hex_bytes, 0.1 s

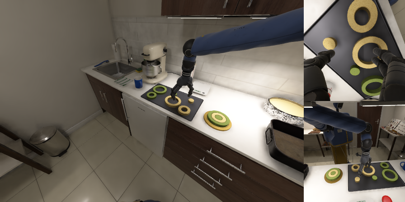R 232 485 643, 0 100 0, -98 0 -22, 112, tips 0 -69 177, 15 64 178, -15 66 178. Camera 556, 0 64 77, 100 0 0

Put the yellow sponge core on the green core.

82D7088077FA7FB7FF5D98008267FA8007CF8008007D37FA
